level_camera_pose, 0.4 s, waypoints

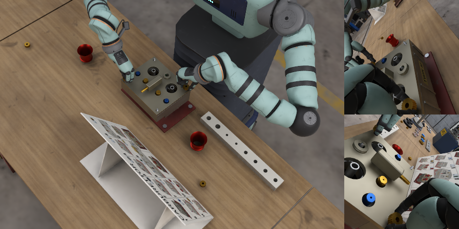R -77 1221 851, 0 100 0, 57 0 -82, 10, tips 13 23 105, 13 53 105, 6 38 58. L 118 1218 823, 0 100 0, 92 0 -40, 8, tips 13 -23 104, 13 -50 106, 5 -38 52. Base. Camera 2143, 5 86 50, 100 -6 0
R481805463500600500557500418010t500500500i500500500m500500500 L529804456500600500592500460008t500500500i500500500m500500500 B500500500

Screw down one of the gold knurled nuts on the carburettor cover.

R481805463500600500557500418008t487503500i512498500 L529804456500600500592500460000t501489497i501509497
